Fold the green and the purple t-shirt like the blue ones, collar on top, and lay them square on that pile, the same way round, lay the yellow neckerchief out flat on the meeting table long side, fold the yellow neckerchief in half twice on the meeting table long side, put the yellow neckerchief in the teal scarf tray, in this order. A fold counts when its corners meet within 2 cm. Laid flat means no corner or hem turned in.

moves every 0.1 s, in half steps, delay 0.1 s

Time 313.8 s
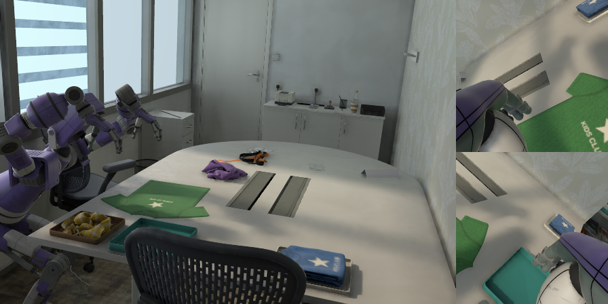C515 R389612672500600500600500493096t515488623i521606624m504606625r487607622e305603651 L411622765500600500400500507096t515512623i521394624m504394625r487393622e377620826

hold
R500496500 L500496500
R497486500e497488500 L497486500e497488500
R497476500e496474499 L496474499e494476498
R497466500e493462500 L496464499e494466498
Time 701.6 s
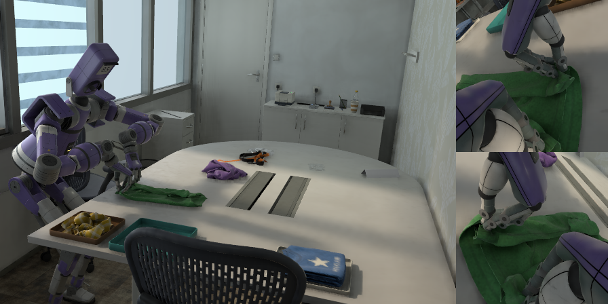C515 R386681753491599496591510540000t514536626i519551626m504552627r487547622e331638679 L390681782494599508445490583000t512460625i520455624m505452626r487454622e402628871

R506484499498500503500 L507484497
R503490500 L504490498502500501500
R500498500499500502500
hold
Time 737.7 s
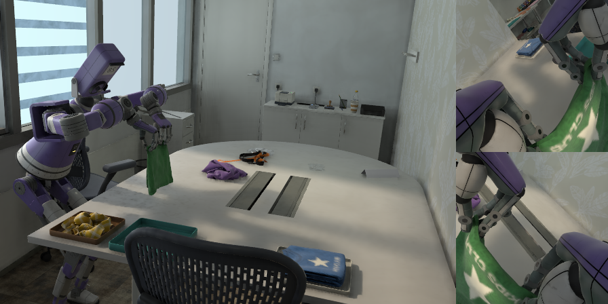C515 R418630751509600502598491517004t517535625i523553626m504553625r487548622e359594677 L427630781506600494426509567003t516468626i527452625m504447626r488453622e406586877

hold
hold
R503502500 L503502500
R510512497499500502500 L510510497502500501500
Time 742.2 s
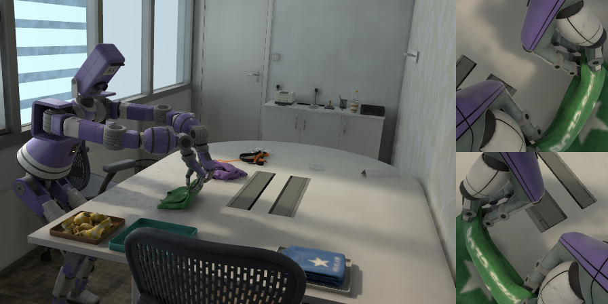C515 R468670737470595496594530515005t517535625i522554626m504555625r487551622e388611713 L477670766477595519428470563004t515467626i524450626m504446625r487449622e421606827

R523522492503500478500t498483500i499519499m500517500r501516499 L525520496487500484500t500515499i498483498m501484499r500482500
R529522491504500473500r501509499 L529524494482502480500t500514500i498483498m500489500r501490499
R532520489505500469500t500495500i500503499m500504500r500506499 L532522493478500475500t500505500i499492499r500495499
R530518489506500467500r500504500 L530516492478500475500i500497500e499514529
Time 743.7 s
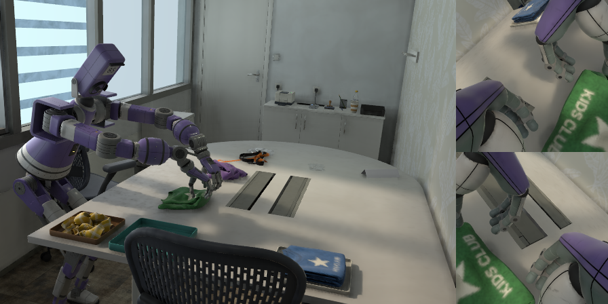C515 R478676734500600500599500515039t515520624i521574625m504574625r488574622e384618706 L487677763500600500425500566039t515480624i521426625m504426625r487426621e421612835

R498458499e500472490 L499462504
R496442495 L499446509
R491442491 L499444512
R490460490500498500500 L499458512500502500500
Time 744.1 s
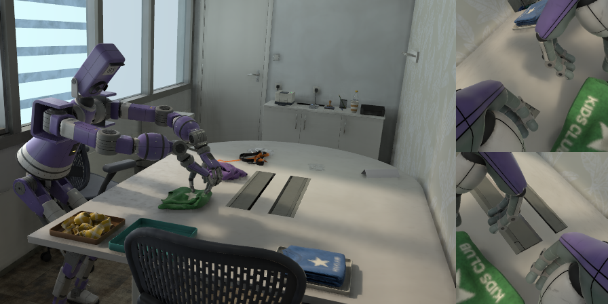C515 R477669733500600500599500515039t515520624i521574625m504574625r488574622e383614704 L487669765500600500425500566039t515480624i521426625m504426625r487426621e421608837

R488478489500494500500 L498478516500504500500
R484490491502492501500 L495488518500504500500
R479492492502494501500 L491490520500504500500
R470492491500494500500 L488490521500506500500
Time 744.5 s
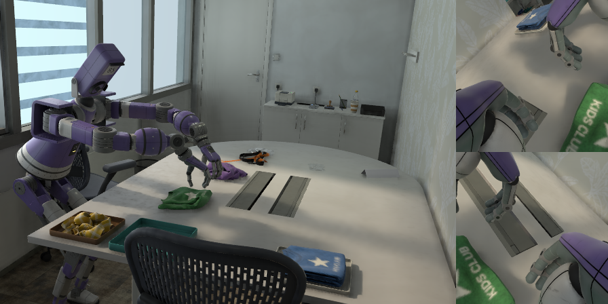C515 R475663731500600500598500519039t515520624i521574625m504574625r488574622e381611699 L486663768500600500426500567039t515480624i521426625m504426625r487426621e421605841

R463492491500492500500 L485492521
R455492490500492500500 L479492522500504503500
R449494489500492500500e464492457 L477494525500506503500e493488537
R444496490502492501500e462488456 L474494526500506500500
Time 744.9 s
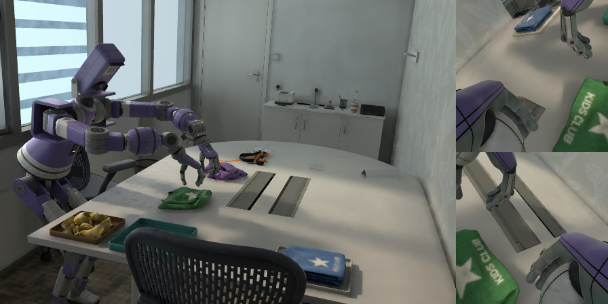C515 R467661729500600500597500524039t515520624i521574625m504574625r488574622e375611691 L482661773500600500429500570039t515480624i521426625m504426625r487426621e420604848

R436496489502494501500e458492456 L472496526500504500500
R430496488499494502500 L466498530500504500500
R426496487500492503500 L462496532500506500500
R423496487502492501500 L460496533499506502500
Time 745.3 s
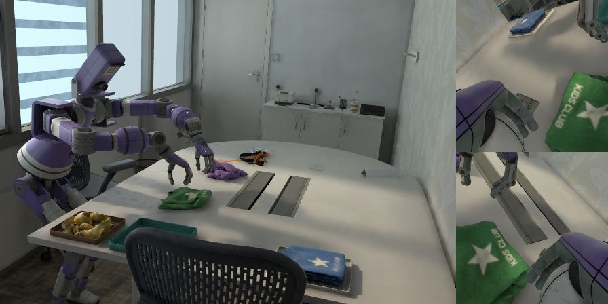C515 R453660727501600500596500529039t515520624i521574625m504574625r488574622e365609681 L476660779500600500431500573039t515480624i521426625m504426625r487426621e417602858

R419496487500492500500 L460498533500504503500
R410498488499492502500 L456498535502504501500
R405500489500492503500 L452500537500506500500e474492550
R398498489502492501500 L449500537499506502500
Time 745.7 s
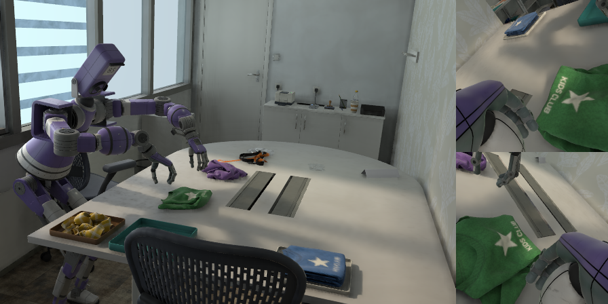C515 R437659725501600499594499534039t515520624i521574625m504574625r488574622e351609672 L468660785500600500434500575039t515480624i521426625m504426625r487426621e413602868

R396498488502494501500 L449498537499504502500
R410500488500494503500 L455498532502504501500
R433502491 L467498526
R463502496 L482500514
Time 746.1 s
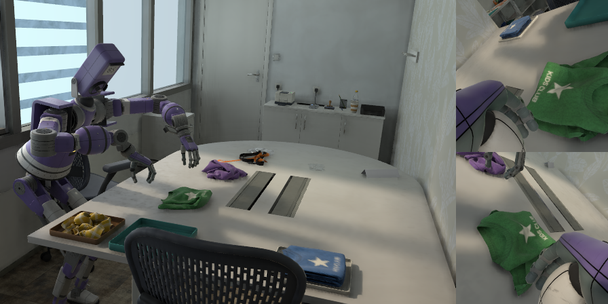C515 R413659722501600500592499539039t515520624i521574625m504574625r488574622e332608665 L456659794500600500437500577039t515480624i521426625m504426625r487426621e407601879

hold
R500500500500498500500 L500500500
hold
hold
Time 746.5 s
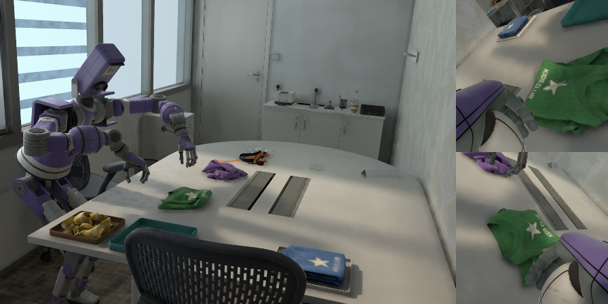C515 R408659722500600500592500540039t515520624i521574625m504574625r488574622e328608664 L454659796500600500437500578039t515480624i521426625m504426625r487426621e405601881

R515512510500504500500t500502500i500498500m500497500r500497500e520496502 L494510488498500499500t500497500i500501501m500503500r500503500
R531524522501506498500t500504500i500496500m500495500r500495500e539506508 L487522474497498498500t500495500i500503501m500505500r500505500
R542532534502508497500t500504500m500495500r500495500e553520515 L480532459497494498500t500495500i500504500m500505500r500505500
R549540545502510494500t500504500i500496500e565526522 L473536449497492498500t500498500i500502500m500501500
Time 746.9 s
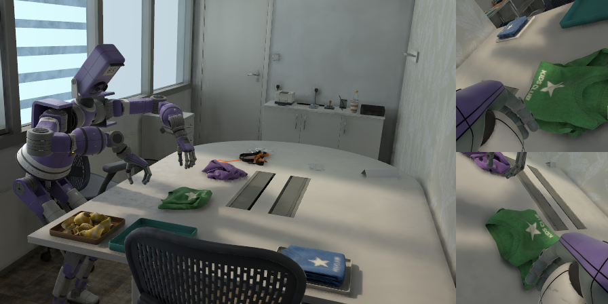C515 R412661724501600500592499538035t515521624i521572625m504571625r488571622e332609665 L453661794501600499437501577034t515478624i521427626m504429625r487429621e406603880

R556544552502510494500t500501500i500499500m500499500 L468542445495492497500t500491498i500506499m500503499
R558542553502512494500t500508498i500496499m500497499 L467542447496492495500t500498500i500502500m500501500
R558540553502512494500t499500500i500501500m500499500 L468542445496492495500t500492498i500505499m500504499
R555538551502510494500t500507499i500496500m500498500 L469542446495492497500t500504501i500499500m500499500e519532459
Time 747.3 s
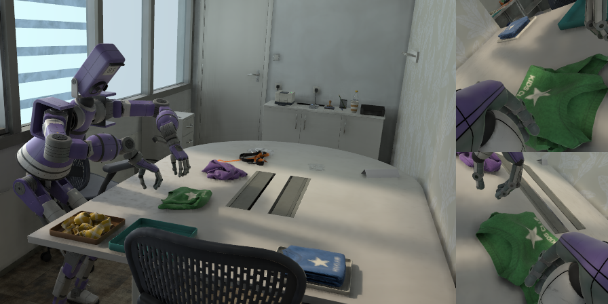C515 R422669733504600501595496532029t515525624i521569625m504568625r488569622e347615671 L447669783503600497433504574024t515471624i521432625m504432625r487431621e410608873

R546532542502510494500t500498502i500501501m500501501 L474536454495494497500m500499500e515526464
R532524530501508496500t501504500i500498500m500499500 L481526467497496498500
R517514517t500496501i500502500m500501500 L488514482
R507504505t500497500i500501500
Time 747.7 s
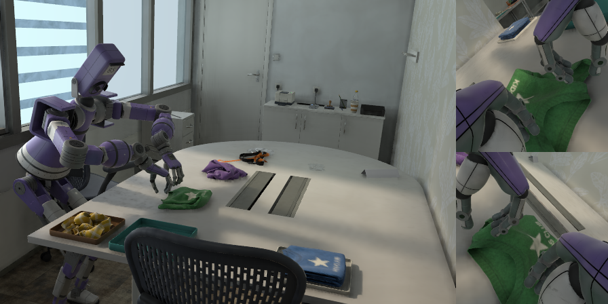C515 R434677744507600502597492524023t515529624i521567625m504567625r488568622e358622679 L441678772506600494429508570027t515474624i521432625m504432625r487432621e414614866

hold
L500500500
R500502500
R504506501 L502506501
R510514500 L503514502
